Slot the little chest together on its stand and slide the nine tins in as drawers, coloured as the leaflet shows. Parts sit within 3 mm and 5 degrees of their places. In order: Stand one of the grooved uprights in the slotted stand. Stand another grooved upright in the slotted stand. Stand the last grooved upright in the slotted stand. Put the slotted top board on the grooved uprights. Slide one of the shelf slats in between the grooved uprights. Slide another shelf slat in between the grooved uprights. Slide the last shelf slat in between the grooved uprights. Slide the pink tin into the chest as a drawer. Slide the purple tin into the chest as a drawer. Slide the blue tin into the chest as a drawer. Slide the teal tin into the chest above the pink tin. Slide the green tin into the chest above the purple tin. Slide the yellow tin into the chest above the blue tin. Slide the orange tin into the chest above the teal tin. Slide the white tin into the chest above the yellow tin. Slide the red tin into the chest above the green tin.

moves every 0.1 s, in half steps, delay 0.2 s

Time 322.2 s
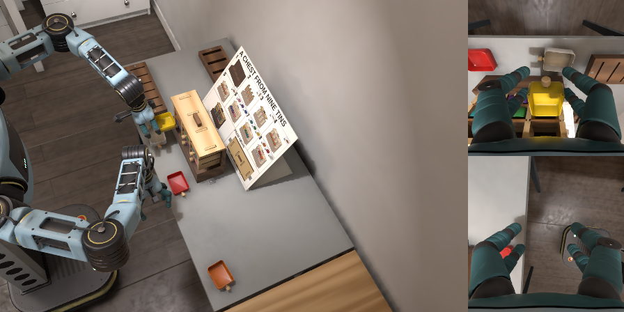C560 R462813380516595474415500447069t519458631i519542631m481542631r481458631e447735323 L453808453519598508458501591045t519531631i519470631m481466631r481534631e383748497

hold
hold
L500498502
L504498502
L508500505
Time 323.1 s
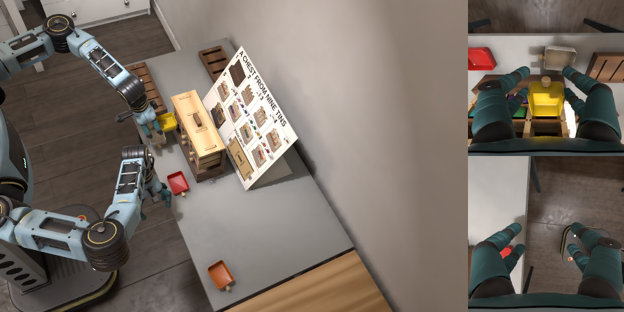C560 R462813380516595474415500447069t519458631i519542631m481542631r481458631e447735323 L454808453519598508459501591045t519531631i519470631m481466631r481534631e384749496

L523500511
L529498513
L534498516
L538498518
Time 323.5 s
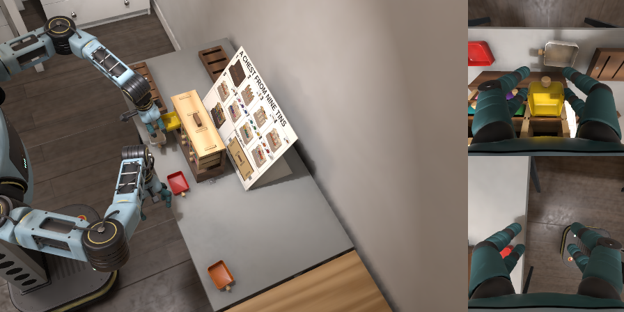C560 R462813380516595474415500447069t519458631i519542631m481542631r481458631e447735323 L457808455519598507458502591045t519531631i519470631m481466631r481534631e385749495

L540498518
L534500516502500496500
L529500513
L517502510
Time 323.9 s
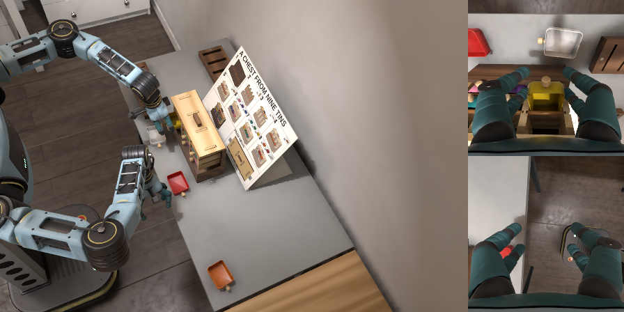C560 R462813380516595474415500447069t519458631i519542631m481542631r481458631e447735323 L464809458518598507458502591045t519531631i519470631m481466631r481534631e387750492

L511500507
hold
L500500500500500498500
L498500500
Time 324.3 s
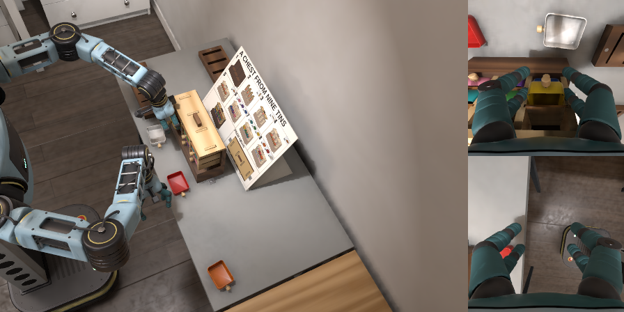C560 R462813380516595474415500447069t519458631i519542631m481542631r481458631e447735322 L468809460520598508458501591045t519531631i519470631m481466631r481534631e389750490

hold
hold
Lt500513500i500487500m500531491r500469491
Lt500523500i500477500m500520497r500480497
